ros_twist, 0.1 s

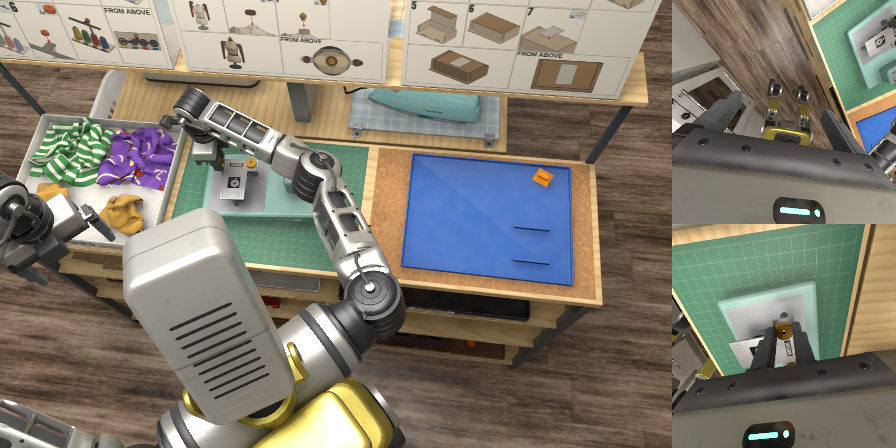R 597 -190 107, 0 1 -100, 79 -62 0, 23. L 386 118 422, 0 0 -100, 0 -100 0, 110. Base. Camera -152 -64 1236, 36 -20 -91, -60 -80 -7

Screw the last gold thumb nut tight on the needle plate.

right_twist: {linear: {x: 0.000, y: 0.000, z: 0.000}, angular: {x: 0.00, y: 0.00, z: 0.00}}
right_gripper: {position: 0.016}
left_twist: {linear: {x: 0.000, y: 0.000, z: 0.000}, angular: {x: 0.00, y: 0.00, z: 0.00}}
left_gripper: {position: 0.110}
cmd_vel: {linear: {x: 0.000, y: 0.000}, angular: {z: 0.00}}
